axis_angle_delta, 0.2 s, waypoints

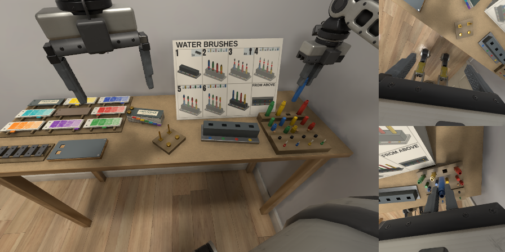R 391 -583 183, 1 0 -100, -36 -93 0, 15. L 403 -16 292, 0 0 -100, 0 -100 0, 110. Camera 114 -33 448, 65 -29 -71, -41 -91 0

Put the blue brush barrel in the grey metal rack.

right position: 0.8 4.1 2.6; rotation: -0.02 0.34 0.94 0.9; gripper: 0.0
left position: 0.0 0.0 0.0
